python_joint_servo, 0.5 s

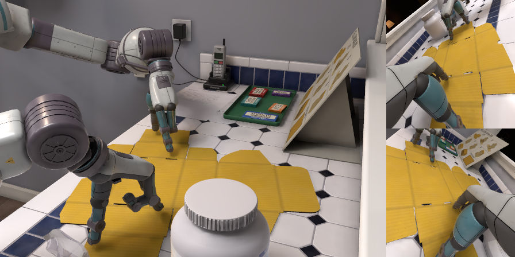R joints 98 42 -68 92 90 -64 -23, 787 -97 30, 0 1 -100, 38 92 1, 83, tips 21 -14 152, 22 126 154, 8 54 93. L joints 68 58 -35 117 73 -71 0, 667 241 31, 0 -1 -100, -71 70 -1, 83, tips 21 14 152, 22 -126 154, 8 -54 93. Torso joints 423. Base. Camera 1149 -580 474, -39 82 -41, 90 43 0
right.servo_j([1.712, 0.733, -1.180, 1.612, 1.563, -1.114, -0.409])
right.gripper.move(0.083)
right.move_thumb(0.021, -0.014, 0.152)
right.move_index(0.022, 0.126, 0.154)
right.move_middle(0.008, 0.054, 0.093)
left.servo_j([1.194, 1.020, -0.617, 2.046, 1.270, -1.234, -0.006])
left.gripper.move(0.083)
left.move_thumb(0.021, 0.014, 0.152)
left.move_index(0.022, -0.126, 0.154)
left.move_middle(0.008, -0.054, 0.093)
torso.move(0.423)
base.move(0.000, 0.000, 0.000)

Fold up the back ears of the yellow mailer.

right.servo_j([1.693, 0.731, -1.182, 1.606, 1.552, -1.098, -0.420])
right.move_thumb(0.021, -0.013, 0.152)
right.move_index(0.022, 0.130, 0.153)
right.move_middle(0.008, 0.055, 0.093)
left.servo_j([1.165, 1.022, -0.620, 2.044, 1.251, -1.200, -0.016])
left.move_index(0.022, -0.130, 0.153)
left.move_middle(0.008, -0.054, 0.094)
